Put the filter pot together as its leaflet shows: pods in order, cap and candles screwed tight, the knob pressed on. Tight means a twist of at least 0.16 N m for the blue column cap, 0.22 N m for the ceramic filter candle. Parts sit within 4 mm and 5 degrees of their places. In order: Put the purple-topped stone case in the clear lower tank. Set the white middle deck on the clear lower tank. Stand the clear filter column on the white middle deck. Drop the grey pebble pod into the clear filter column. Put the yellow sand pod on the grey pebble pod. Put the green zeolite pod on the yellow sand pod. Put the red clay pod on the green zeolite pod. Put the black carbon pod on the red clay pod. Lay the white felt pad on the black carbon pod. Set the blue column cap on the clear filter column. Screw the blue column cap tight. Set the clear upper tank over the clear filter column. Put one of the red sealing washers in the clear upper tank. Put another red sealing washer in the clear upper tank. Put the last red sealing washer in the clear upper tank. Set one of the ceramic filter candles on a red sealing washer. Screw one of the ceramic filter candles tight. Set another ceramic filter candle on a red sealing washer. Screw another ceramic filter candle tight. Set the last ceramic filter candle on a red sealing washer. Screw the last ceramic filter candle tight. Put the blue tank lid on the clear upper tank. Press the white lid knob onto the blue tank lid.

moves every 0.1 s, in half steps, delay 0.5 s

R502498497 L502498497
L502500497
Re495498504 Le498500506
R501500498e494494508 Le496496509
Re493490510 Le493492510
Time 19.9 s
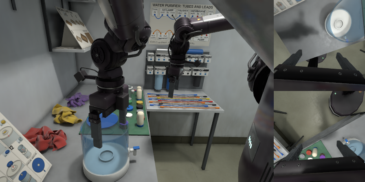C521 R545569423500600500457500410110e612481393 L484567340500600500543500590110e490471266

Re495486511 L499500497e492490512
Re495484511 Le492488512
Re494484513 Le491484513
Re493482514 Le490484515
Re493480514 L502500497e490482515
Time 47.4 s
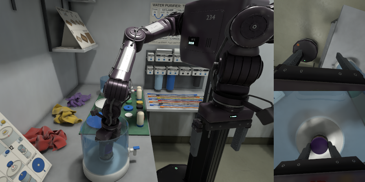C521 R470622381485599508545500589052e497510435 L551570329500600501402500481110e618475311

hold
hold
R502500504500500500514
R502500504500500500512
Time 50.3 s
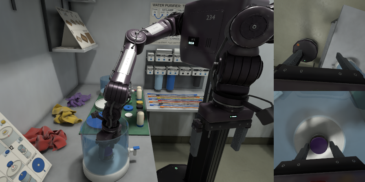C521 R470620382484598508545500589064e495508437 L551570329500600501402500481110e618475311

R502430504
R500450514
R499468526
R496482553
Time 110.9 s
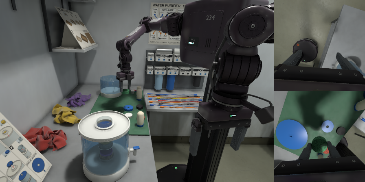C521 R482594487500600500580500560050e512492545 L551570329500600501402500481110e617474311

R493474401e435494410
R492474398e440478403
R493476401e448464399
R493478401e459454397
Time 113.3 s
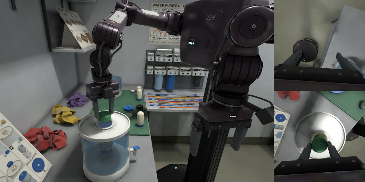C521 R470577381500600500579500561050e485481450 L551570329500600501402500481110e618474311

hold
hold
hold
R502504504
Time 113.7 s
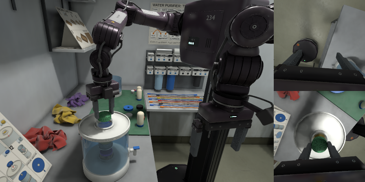C521 R470577381500600500579500561050e485481450 L551570329500600501402500481110e618474311

R501508503
R501512503
R502514504
R502514504
R501512503
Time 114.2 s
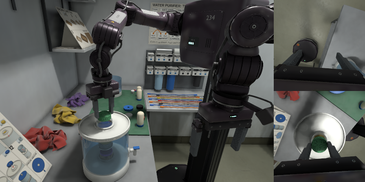C521 R470578382500600500579500561050e485482450 L551570329500600501402500481110e618474311

hold
hold
hold
R502498504500500500515
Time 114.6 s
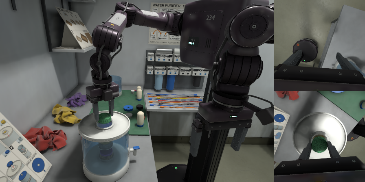C521 R470581382500600500579500561050e485484449 L551570329500600501402500481110e618474311

R502498504500500500511
hold
hold
hold
hold
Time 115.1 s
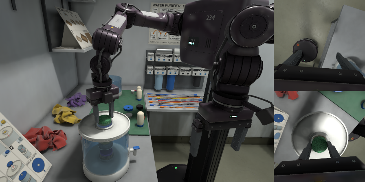C521 R470582382500600500579500561050e485484449 L551570329500600501402500481110e618474311

hold
hold
hold
hold
R506486516
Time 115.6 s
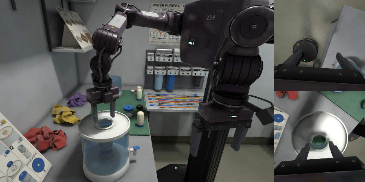C521 R470582381500600500579500561061e485484449 L551570329500600501402500481110e618474311

R513474531500498500500
R522476556500488500500
R534488579500474500504
R539498592498460499500e482478577
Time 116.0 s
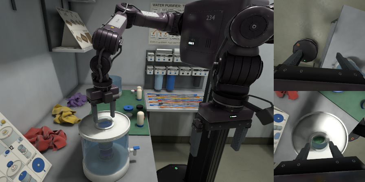C521 R470582381500600500579500561061e485484449 L551570329500600501402500481110e618474311

R540506597498450499500
R541514596500444500500
R542518594501438498500
R541522593501436498500
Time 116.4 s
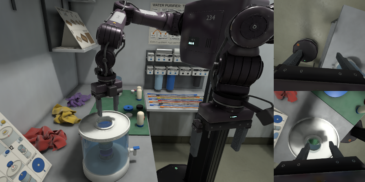C521 R475578392500600500573500569061e481480461 L551570329500600501402500481110e618474311

R537526588500436500500
R538530586500436500500
R538530586500436500500e504532573
R538532586500436500500e508550581
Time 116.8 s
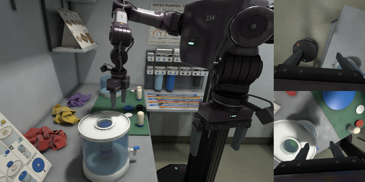C521 R484581413500600500537500593065e479477479 L551570329500600501402500481110e618474311

R539538589500436500500e516550583
R537542588500436500500e523550583
R537544588500438500500e532546585 Le493496500
R538548586500444500500e541544586
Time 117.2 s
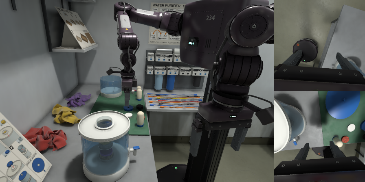C521 R492587432500600500489500599065e480480495 L551570329500600501402500481110e618474311

R538552584500452500500e550544583
R534560579500460500500e549536570 Le494504498
R532566570500468500500e544528552
R524572553500482500500e527526531
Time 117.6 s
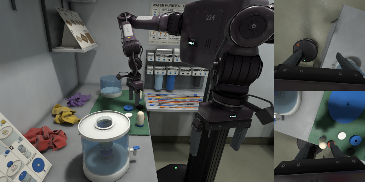C521 R500596451500600500444500583065e485490514 L551570329500600501402500481110e618474311

R516574537e513528509
R508560520499498502500e504526498
R504542508
R502520501
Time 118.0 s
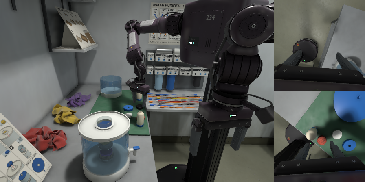C521 R508609468501600500421500562065e496498530 L551570329500600501402500481110e618474311

hold
hold
R503500499
hold
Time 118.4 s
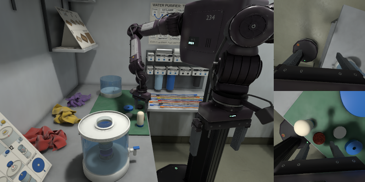C521 R510623474500600500419500559065e497504530 L551570329500600501402500481110e618474311

R503512499
R503532499
R503544499
R501544498
R501530498
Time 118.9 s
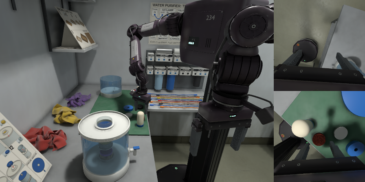C521 R510624473500600500419500559065e497504530 L551570329500600501402500481110e618474311

R502512501
hold
hold
R502498501500500500460
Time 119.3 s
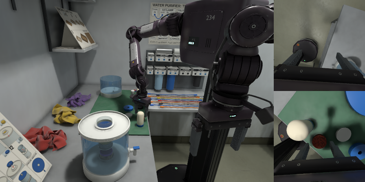C521 R510631473500600500419500559065e495509526 L551570329500600501402500481110e618474311

R500498500500500500460
R500500500500500500460
hold
hold
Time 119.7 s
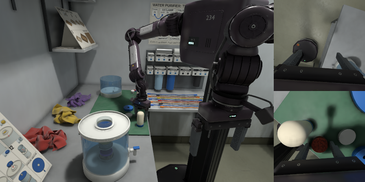C521 R510634473500600500419500559065e495510525 L551570329500600501402500481110e618474311

R502498501500500500460
R502498501500500500490
R502498501500500500490
R502486501500500500490
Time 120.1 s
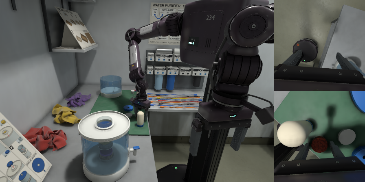C521 R510634473500600500419500559052e494510525 L551570329500600501402500481110e618474311

R501466498
R501454498
R503456502
R502468501
hold
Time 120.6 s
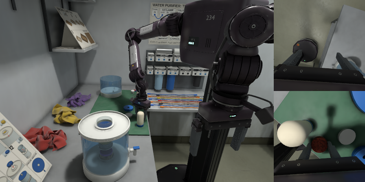C521 R510634473500600500419500559050e495509525 L551570329500600501402500481110e618474311

hold
R502500501
hold
hold
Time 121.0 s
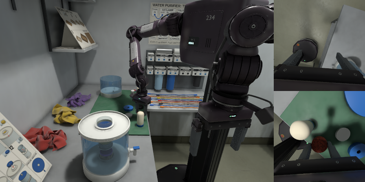C521 R510625473500600500419500559050e497505530 L551570329500600501402500481110e618474311

hold
R503500499
hold
hold
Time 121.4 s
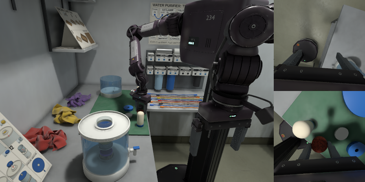C521 R510624473500600500419500559050e497505530 L551570329500600501402500481110e618474311

R502498501
hold
R502494501
R500476500
R499452497
R498428492
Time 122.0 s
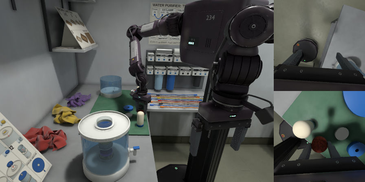C521 R510624473500600500419500559050e497505529 L551570329500600501402500481110e618474311

R495410482
R488408468e488476492
R478414454e470480470
R471424436
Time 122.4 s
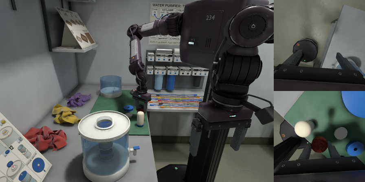C521 R510619472500600500419500559050e498503532 L551570329500600501402500481110e618474311

R467434424
R464444418
R465452413500502500500e448476414
R466460411e450458406
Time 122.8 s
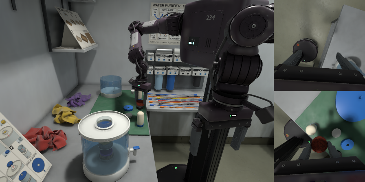C521 R507599465500600500419500559050e497497532 L551570329500600501402500481110e618474311

R463464409e462454404
R461468408e471456403
R461470408e480460409
R461474408e488464407
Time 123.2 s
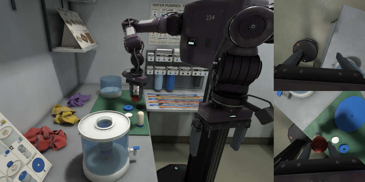C521 R499587447501600500420500560050e486494515 L551570329500600501402500481110e618474311

R461478408e495464407
R462480406499502502500e501480406
R460482405e505492411
R460488405e510498410
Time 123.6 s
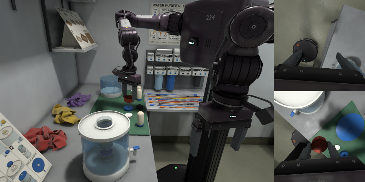C521 R490580427501600500420500560050e479484495 L551570329500600501402500481110e618474311

R461492408
R464496415
R469502425
R476510447
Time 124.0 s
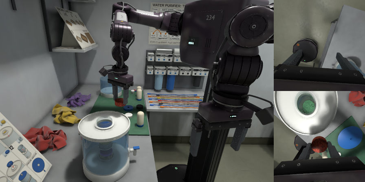C521 R481576405500600500421500561050e479479474 L551570329500600501402500481110e618474311

R486514471
R493510488
hold
hold
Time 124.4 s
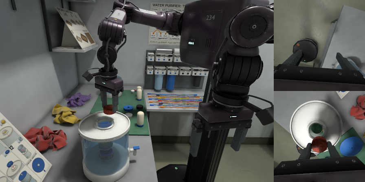C521 R472575386501600501421500561050e483480455 L551570329500600501402500481110e618474311

hold
hold
hold
R501498506
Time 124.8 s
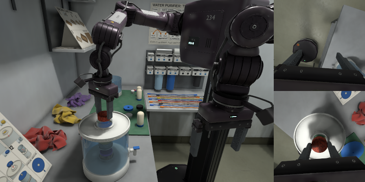C521 R470578381500600500420500561050e485482450 L551570329500600501402500481110e618474311

hold
hold
hold
R501498503
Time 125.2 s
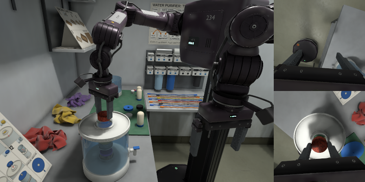C521 R470578381500600500421500561050e485482450 L551570329500600501402500481110e618474311

hold
R501502503
R501506506
R501510506
R499512504
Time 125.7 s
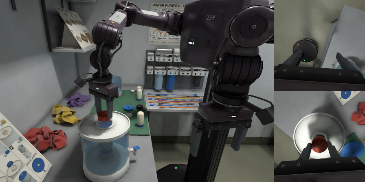C521 R470578381500600500421500561050e485482450 L551570329500600501402500481110e618474311

R501512503
R502512504
R502510504
hold
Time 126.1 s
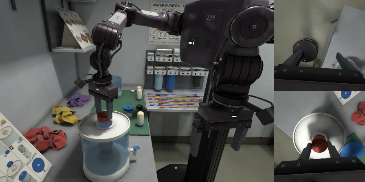C521 R470579381500600500421500561050e485483450 L551570329500600501402500481110e618474311

hold
hold
R501498503500500500514
R501498503500500500511
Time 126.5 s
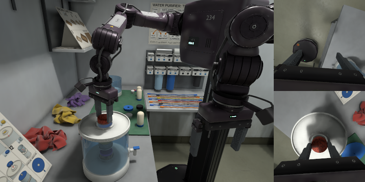C521 R470582381500600500421500561050e485485449 L551570329500600501402500481110e618474311

hold
hold
hold
hold
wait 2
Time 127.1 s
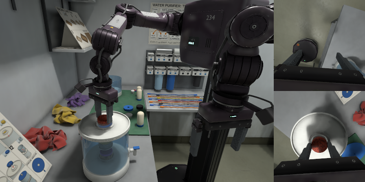C521 R470582381500600500420500561050e485485449 L551570329500600501402500481110e618474311

hold
hold
R506488519
R511478537
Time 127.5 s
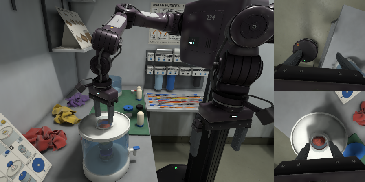C521 R470582381500600500420500561061e485485449 L551570329500600501402500481110e618474311

R521480562
R526490586500500500504
R531500601500502500500
R533504605e484494591
R535510606e490496593
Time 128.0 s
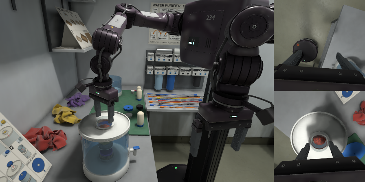C521 R471581384500600500420500561061e483483453 L551570329500600501402500481110e618474311

R533514605501502498500e496502591
R531516603e503504589
R533520605
R533522605500502500500
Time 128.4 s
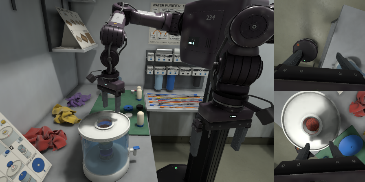C521 R476579402499600500421500561061e479481474 L551570329500600501402500481110e618475311

R532522606
R530524605501502498500
R531526603501502498500
R532528602500502500500
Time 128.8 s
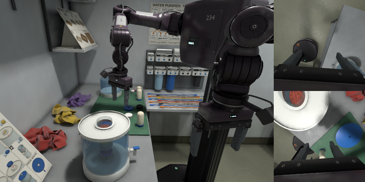C521 R483582425500600500422500562065e479482495 L551570329500600501402500481110e618475311

R531530601500502500500e566534603
R531530601e581536598
R530532602500502500500
R530534602
